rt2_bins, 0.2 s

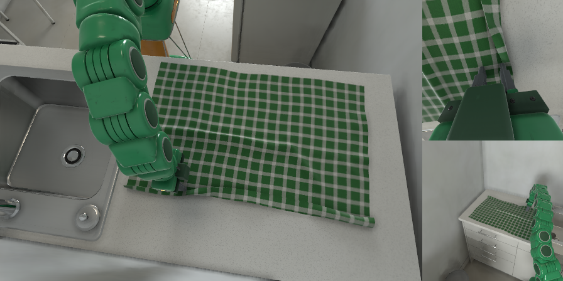R 367 -743 926, 17 -2 -98, 0 -100 2, 33. Camera 491 -854 1564, -9 34 -93, 99 13 -5

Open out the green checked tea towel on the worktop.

0 128 125 128 129 128 128 145
